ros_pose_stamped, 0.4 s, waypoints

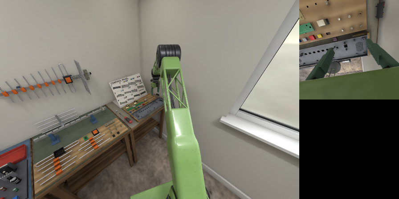R 975 -176 107, 0 0 -100, 52 -86 0, 96. Base. Camera 25 170 701, 79 -23 -56, -28 -96 0
pose: {position: {x: 0.9752, y: -0.1760, z: 0.1068}, orientation: {x: -0.963, y: -0.268, z: -0.001, w: 0.001}}
gripper: {position: 0.0957}
base: {forward: 0.0000, left: 0.0000, turn_left: 0.000}

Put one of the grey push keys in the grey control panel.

pose: {position: {x: 0.9628, y: -0.1604, z: 0.0989}, orientation: {x: -0.993, y: -0.122, z: -0.001, w: 0.000}}
gripper: {position: 0.0903}
base: {forward: 0.0000, left: -0.0002, turn_left: 0.000}
